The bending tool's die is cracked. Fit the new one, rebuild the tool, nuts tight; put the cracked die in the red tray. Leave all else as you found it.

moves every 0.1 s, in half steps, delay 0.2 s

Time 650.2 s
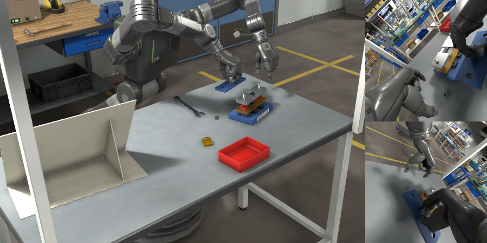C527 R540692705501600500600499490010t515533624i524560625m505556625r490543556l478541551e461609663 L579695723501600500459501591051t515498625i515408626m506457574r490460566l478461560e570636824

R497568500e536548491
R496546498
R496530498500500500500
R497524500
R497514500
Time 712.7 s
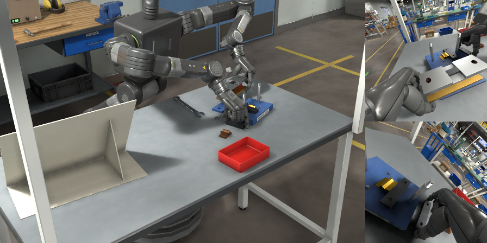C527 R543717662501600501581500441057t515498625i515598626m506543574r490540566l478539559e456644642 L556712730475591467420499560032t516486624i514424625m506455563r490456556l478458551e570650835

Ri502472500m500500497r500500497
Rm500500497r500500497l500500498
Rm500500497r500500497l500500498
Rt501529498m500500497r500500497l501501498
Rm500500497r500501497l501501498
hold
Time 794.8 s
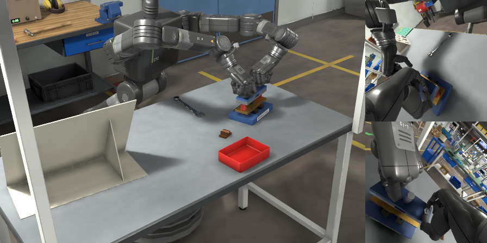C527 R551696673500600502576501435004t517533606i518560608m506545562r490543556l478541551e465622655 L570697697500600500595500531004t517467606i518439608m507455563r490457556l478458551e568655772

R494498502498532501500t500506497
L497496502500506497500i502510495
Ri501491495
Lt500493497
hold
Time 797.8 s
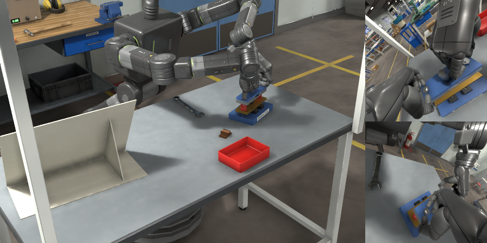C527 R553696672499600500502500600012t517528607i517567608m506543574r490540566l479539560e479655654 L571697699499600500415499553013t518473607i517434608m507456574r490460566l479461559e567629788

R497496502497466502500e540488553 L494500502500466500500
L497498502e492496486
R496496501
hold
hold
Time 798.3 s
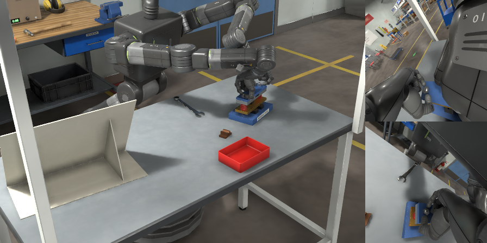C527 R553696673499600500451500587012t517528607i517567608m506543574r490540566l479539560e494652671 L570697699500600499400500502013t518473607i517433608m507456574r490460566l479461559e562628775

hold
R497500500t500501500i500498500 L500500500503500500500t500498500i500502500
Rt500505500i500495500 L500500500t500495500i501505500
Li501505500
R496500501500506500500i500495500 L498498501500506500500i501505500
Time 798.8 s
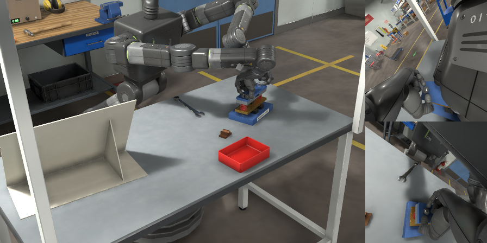C527 R553696673499600499451500587011t517528607i517566608m506543574r490540566l479539560e494652671 L570697699500600501400500502012t518472607i517435608m507456574r490460566l479461559e562627774

R497500500500540500500i500495500 L500498500500542500500t500500499i500502500
R498498497500580500500t500499499i500498499e425500411 L503498500498580501500t500497497i500505497m500500499r500500499l500500499
R498498497499606498500t501505496i501493496m500500498r500501498l500501498 L503498500498606501500t501490494i502510494m500500497r500500497l500500498
R496500495502616499500t502512494i503488493m500500497r500500497l501500497e388494401 L500498500498614501500t501487493i502513492l501500497e534524592
R496498495502610499500t502512494i503486492m500500497r500500497l501500497 L500496500499608498500t501488494i502511494m500500497r500500497
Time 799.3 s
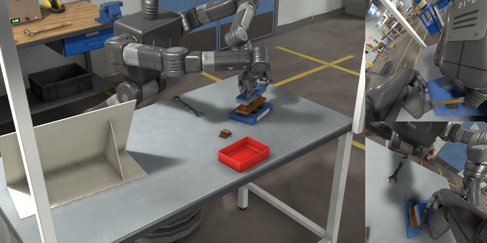C527 R553697673499600499485501599005t517532606i518562608m506543574r490540566l479539560e487652662 L571697699499600501407499537005t518469606i518440607m507456573r490460565l479461559e565628781

R495498496502596499500t501513494i502485493m500500497r500500497l501500497 L500496500499596498500t501487494i503513494m500500497r500500497l501499497
R495498496500588497500m500500497r500500497e424478459 L500496500498588501500m500500497e513526540
R495498496500586497500t501512494i503486493m500500497r500500497l500500498e434460472 L500496500498584501500t501489495i502513494m500500497r499500497l500500498
R496498498500584497500m500500497r500500497l500500498e448442487 L498496497498582501500t501490495m500500497l500500498e517558512
R496498498499582498500t502509495i502488494m500500497l500500498 L499496498498580501500t501491496i499511495m500500497r500499497l500500498
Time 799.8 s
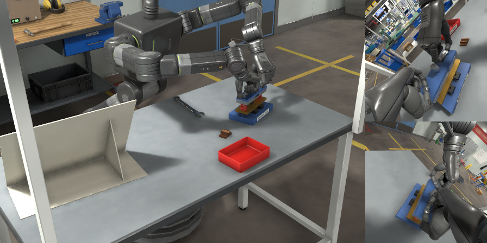C527 R552697672499600500565501576002t517534605i518560608m507543569r490540561l480539555e463649644 L572697698500600501469499595003t518466606i522441607m507456568r491460560l480460554e571635798

R496498498499580498500t502509496i500489495m500500497r500501498l500501498 L500498500498578501500t502492496i500510495m500500497l500499498
R496498498502578499500t502508496i500490495m500500497e487426520 L500498500498578501500i500509495
R495498496500576500500t502507497i501491496m500501498r499501498l500501499 L500498500498576501500t501494496i501508495m500499498r500499499l500499499
R495500496500576500500t502506497l500501499 L498498501500576500500t499495497i501508496
R495500496497576500500i501492496m500501499r499501499e521468524 L498498501499576498500i502508496r499499499l500499499
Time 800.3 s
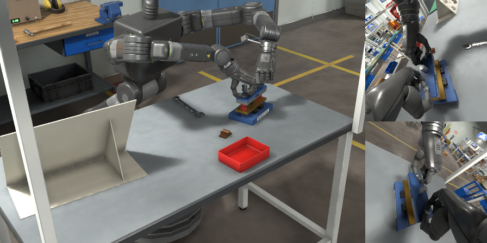C527 R551697672499600502599500517003t517534606i518560608m507543564r491541558l479540552e455633645 L571697697500600501536499593004t519467606i518440609m507456564r490459557l479459552e574648797

R495500496497580500500t502505497r500502499l500501499e528504511 L496498501499578498500r499499499
R495500496498592501500 L497498502500590500500
R494498499498606501500t501506498i501493497 L496498501502606499500
R494498499496604501500 L495498504500604500500e443494375
R494498499496588501500i501494497 L495498504499588498500
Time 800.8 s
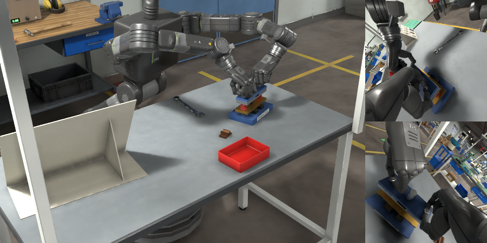C527 R551697673500600502585501448002t518534605i518559608m507545563r490543556l478542551e460625650 L571697697499600500588500547004t518466606i519440609m507455563r490458556l478458551e571655780

R494498499498576501500t502505498 L498500504500574497500
R494498499498558501500 L498498504500556497500e442486423
R496498498498532501500t501504498i501494497l501500500 L498498504500530500500t501495498r500499500l501500500
hold
Rt500504498i501495498 Lt501495498
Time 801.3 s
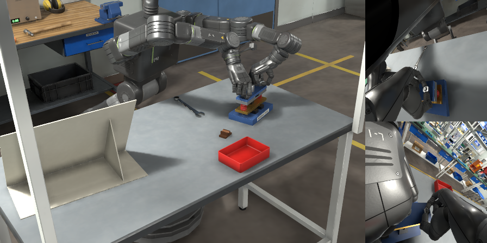C527 R551697673501600500535500406002t518534606i518558608m507545563r490543556l478542551e475622662 L570697697499600500598501483003t517466605i519440609m507455563r490457556l478458551e557653755

Ri501496498 L499498506500500497500
Ri500496498m500500501r500500501l500500501
hold
Rt500503499i500497498m500500502r500499501 Lt500497499i500505498m500500501l501500501
R497498500500496500500t500501500i501500500m500500501 L500496503499496498500t500499500i500501500
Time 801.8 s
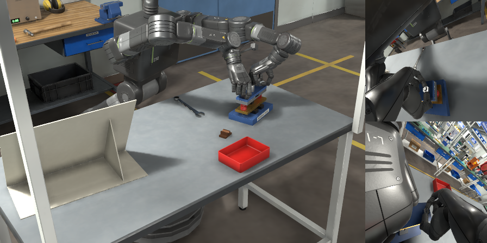C527 R550697673501600500533500406002t518534606i519558608m507545563r490543556l478542551e476622663 L570697697500600501598500480003t517466605i519441608m507455563r490457556l478458551e555652753

R496496498500492500500t500499500i500501500m500500499r500500499 L498496504499490498500t500501500i500498500
R497496500501486502500t500498500i500502500m500500499 L498496504499486498500t500502500i500497500
R497498500500478503500t500498500i500503500 L500498503500480500500t501503501i500497500
R499496498500446500500t500497500i500504500e462502469 L500498503500446500500t501503500i500496500e545500563
R500496497500410500500t499494501i499508500m500499502r500500501l501499501 L500496503497410500500t500505501i499493500m500501501r500501501l501501501
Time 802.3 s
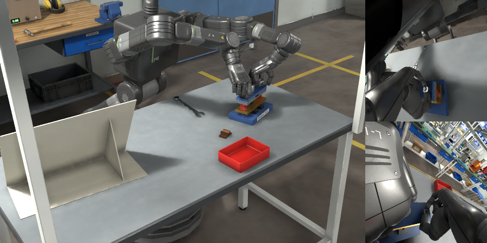C527 R550697673501600501539500408004t518532606i519559608m507545563r490543556l478542552e475622662 L571697697500600501599500487005t517467606i519439608m507455563r490457556l478458551e557652756

R502496499500390500500t499496500i498509500m500499505r500499505l501499504e426522438 L500496503497392500500t500503500m500501505r500502505l501501504e569496631
R504496499500386500500i498508500m500499507r500498506l501499504 L499496498498390501500t500502500i499494500m500501507r500501503l501502503
R500498500500398500500i499502500m500500506r499499504 L498498501498400501500i499499500m500501507r500501505l501501504e532484606
R500498500499410498500m500500505r499500503l501500502 L500498503497410500500i499501499m500500505r500501505l500500503
R501498502500418497500r500500502 L501496504497418500500i499502500l500500503
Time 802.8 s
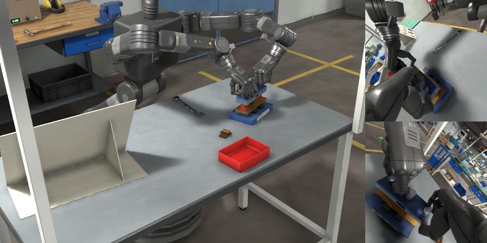C527 R551697672499600501593501462014t517527606i517569608m507543570r491541562l478540555e461626650 L571697697500600501579499561013t517472606i518432608m507457570r490459560l478460555e571651780

R503498500502420499500i500499500m500500502r500500502l500500502 L500498503497422500500m499500502e504460555
R502498499502422499500i500499500r500500502 L498498501500422500500r499500502l500500501e494440539
R500498500500422500500i500499500 L500498503500424500500m500500501l500500501
R498498501500424500500r500499501l501500501 L498496504500424500500r500500501e480426510
R500498503500424500500r500499501 L498498504498426501500
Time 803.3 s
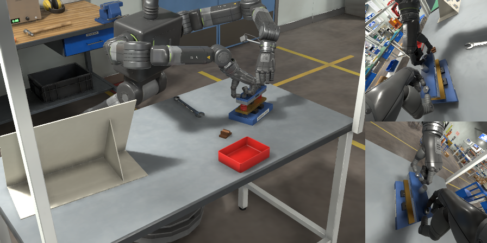C527 R551697672499600501595501532013t517527606i517567607m507543574r490541565l478540558e454638643 L571697698500600501520499598012t518472606i517434608m506457574r490460566l478460558e573642797

R500498503502424499500l500499501 L497498502499426498500
R501498502500422500500l500499501 L497500502500422500500e476450475
R501498502499422498500 L498498501500420500500e491486474
R501498504499418498500 L500498503500416500500e496504465
R501500504500406500500 L497498502500406500500
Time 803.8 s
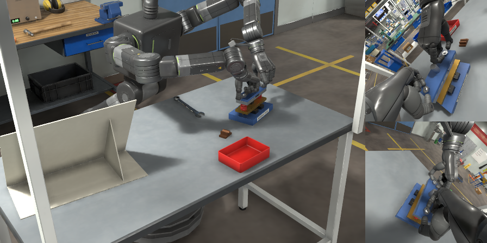C527 R552696671499600500555500584013t517527606i517567607m507543574r490540566l478539559e463650644 L571697698500600501456499590012t518472606i517434608m506457574r490460566l478461559e567625796

R501498504498394501500 L497498502500394500500i500499500
R499498506498390501500 L496496501502390499500e460478407
R496500505498396501500e607488619 L496496501502394499500
R495498504498428501500 L494496502502426499500e476506435
R497496502497468500500i500500501 L494498502502466499500
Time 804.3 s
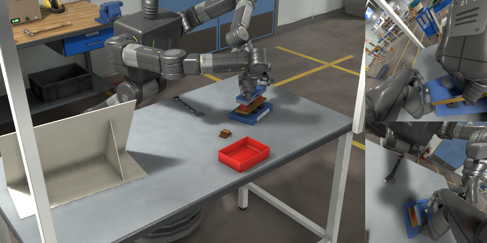C527 R553697673499600501472499596013t517527606i517567607m507543574r490540566l478539559e485654660 L571697699499600500403499525013t518472606i517433608m506457574r490460566l478461559e563622782

L497500502
hold
hold
hold
Rt500501500i500498500 L497498500t500499500i500502500
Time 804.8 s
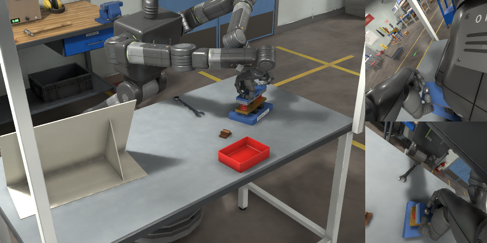C527 R553697673499600500451500587013t517527606i517566608m507543574r490540566l478539559e494652671 L571697699500600501400500502013t518472606i517433608m506457574r490460566l478461559e559623774

R500498503t500505500i500495500 L496498498t500495500i500505500
hold
R497500502500506500500i501495500 L498498501498506501500i501505500
R496500501497540500500i500500499 L500500500498540501500i501505500
R496500498499576498500t501502500i500501500e426498405 L500500500500578500500t500501499i500502499e529506566
R496498495502602499500t501501499i501496499 L500500500500602500500t500494497i501507496m500500497r500500497l501500498
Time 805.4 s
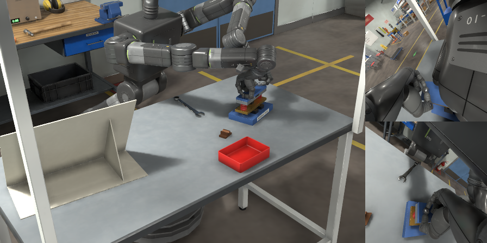C527 R553697673499600499452500588006t517532606i518562608m507543574r490540566l478539559e494652672 L570697699500600500400500503006t518468606i518438608m506457574r490460566l478461559e559623774

R498498497502614499500t502507496i502490496m500500497r500500498l501500498e391492402 L500498500500612500500t501488494i502512493e540524590
R497498500502612499500t502513493i503484493r500500497 L500498500498608501500t501488494m500500497r500500497l501499497
R496498498502598499500i502485492m500500497r500500497l501500497 L500498500498596501500t502486493i503514493m500500497r500500497
R493498498502588499500t501514493i500485492m500500497r500500497e426474461 L499498498498588501500t501487494m500500497r500500497l500500498e522540543
R496496498500584497500i499487493m500500497r500500497l501500498 L499498498497584500500t501488494i501513494m500500497r500500497l500500498
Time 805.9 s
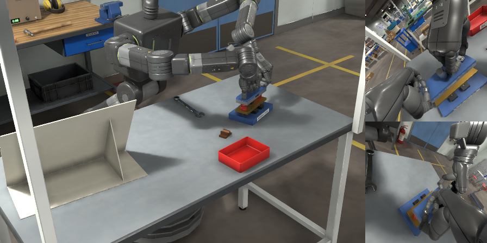C527 R553697672499600499531502595005t518532606i521561608m507543571r490540564l479539558e472650649 L571697698500600501434499575005t518468606i518439607m507457571r490460563l479460557e568627793

R496498498500582497500t501512494i502488494m500500497r500500497l500500498e448444487 L496498498497580500500i499512494m500500497r500500497l500500498
R496498498500580497500t501510495i502489495m500500497r500500497l500500498 L499500498500578500500t502490495i500511494m500500497l500499498
R494500499500578500500t501509495i501490495m500500497r500501497l500500498e477422512 L500500500500578500500t501491495m500500497r500499498l500499498e508540491
R494500499500576500500t500508495i500491495m500500497l500501498 L499500498500576500500t501492496i502510495m500500497r500499498l500499498e510562473
R494500499500574500500t500506496i500492496m500501498r500501498l500501498 L499500498500574500500t500493496i502509495m500499498
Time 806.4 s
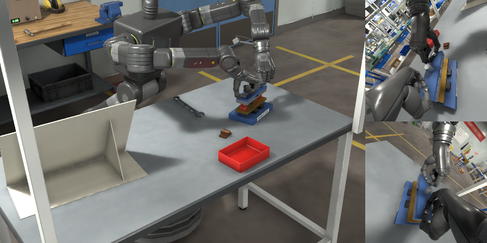C527 R552696672499600500587500549002t518534606i520559608m507543567r490540560l479539554e457639643 L571697698500600501501499600004t518467606i518440608m507457566r490460559l479459553e573639799

R494500499500574500500t500506497i500493496m500501498r500501498 L499500498498574501500r499499499
R494500499500574500500l500501499e520454533 L499500498500574500500t499494497i501508496m500499499
R494500499499574498500t500505498i501492497m500501499r499501499l500501499e524494515 L499500498500574500500r499499499
R496500501500584500500r499502499 L499500496502584499500r500498499
R496500501500600500500i502491496 L498500497502600499500
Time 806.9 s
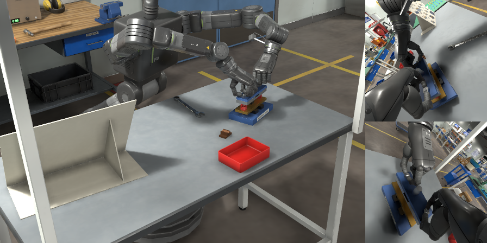C527 R551696672500600501599501487003t518534606i518560608m507544563r490541557l479541552e457621651 L571697697500600500562501579005t518467606i518440608m507455563r490458557l478458551e573652790

R496500501500608500500 L498500497502608499500e440500365
R497500502498608501500 L497500500502606499500
R497502502498594501500t501507497l500501500e571518544 L497500500502594499500t498493497i502509495
R496502505498558501500 L497500502502560499500t501494497i502508496
R497502502500522500500 L497498502t501494498
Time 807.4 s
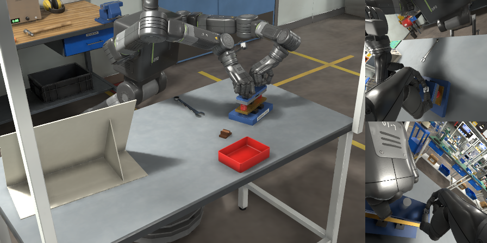C527 R551696672501600501556500417004t518533606i519559608m507545563r490543556l478541551e471618661 L570697697500600499600500507004t518467606i518440608m507455563r490456556l478458551e563654763

Rl501500500
Rt500506497i500493497
Ri500494497
R497502502501498502500t500503499i500497499 L499498506502498499500t500497499i500504499
R497502502501494502500t501500500i501500500l499500500 L499498506502494499500t500501500i500501500
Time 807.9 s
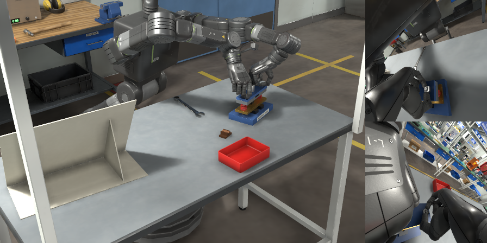C527 R551696673501600500533499406003t518533606i519558608m507545563r489543556l478542551e476621664 L570697696499600499598501481003t517466606i519441608m507455563r490456556l478458551e556653753

R497502502501490502500t500499500i500501500 L499498506502490499500i500499500e509494508
R497500502500486500500t500498500i500502500m500500501 L499498506502486499500t500502500i500497499m500500501
R498500501500462500500t500496500i500504499m500499502r500499501l501499501 L500498503502462499500t501503500i500496499m500500502r500501501l500501501
R500498500500426500500t500494500i500505500m500499503r500499503l501499502 L500498503500426500500t500506502i499495500m500501503r500501503l501501502
R502496499500400500500t499497500i499505500m500499505r500499505l502498505 L501498504500400500500t500504500i499496500m500501505r500502506l501501504e569498621
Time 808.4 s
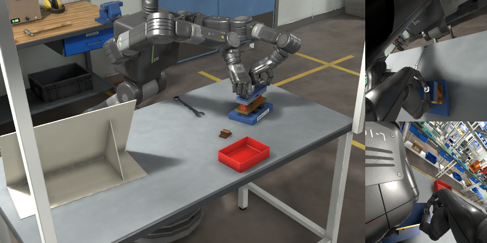C527 R550697673501600500539500408006t518532606i518561608m507545563r490543556l477542551e475621663 L570697697500600500599500487006t517468606i519439608m507455563r490456556l478458551e558652756

R500496500500390500500m500500506r500499505l502498505 L501496504500390500500t500502500m500500506r500502506l501501505
R501496502500394500500m500500506r500499505l501499505e437534447 L500496503498394501500m500500506r500501505l501501505
R502496499502406499500m500500505r500499505 L500496503498404501500m500500505r500501504
R503496500502414499500l501500502 L500496503497414500500l500500502e516472581
R502498499502418499500m500500502 L500500503499418498500m500500502l500500501
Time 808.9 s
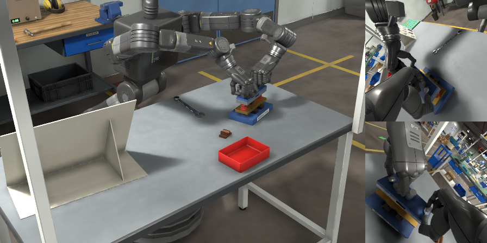C527 R551697672499600500593501463012t517528606i517567607m507544570r490541562l478539557e460626650 L571697697500600501579499561013t517473606i518434608m507456571r490459563l479461557e571651782

R502498499502422499500e490578470 L498502501500422500500r500500501e499448548
R502498499502422499500e502600473 L498500501500422500500
R500498500502422499500e515606484 L500496503500422500500
R500496503500424500500e532598499 L498496504500424500500
R498498504500426500500e544582512 L498496504500426500500
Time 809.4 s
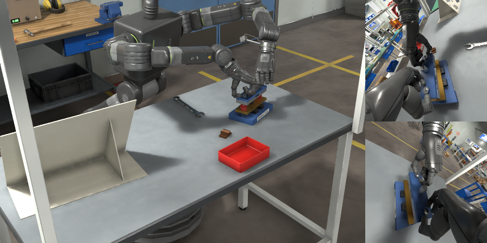C527 R552697672499600500595501532012t517528606i517567608m507544574r490540566l479539559e455642642 L571697697500600501520499598013t517473606i518434608m507456574r490460566l478461559e573640797

R498498504500438500500 L497496502500438500500
R498498501500464497500 L498496501497464500500
R500498503499488498500
L500498503500498500500
hold
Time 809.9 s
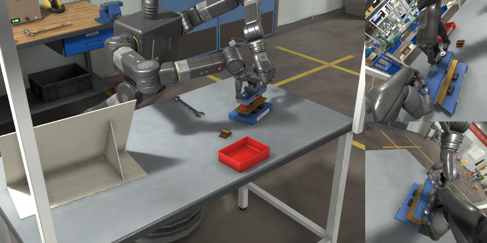C527 R552696672499600501564500577012t517528606i517567608m507544574r490540566l479539559e463658643 L571697698500600500467500594013t517473606i518433608m507456574r490460566l478461559e567624796

R498500501 L498498501
Rt500502500i500498500 Lt501498500i500502500
R498502501498494501500t500505500i500495500 L497498502500494500500t500495500i500505500
R500504503498490501500 L496500505500486500500
R500504503498490501500i501495500 L496500505500488500500t500497500i500505500e500502497
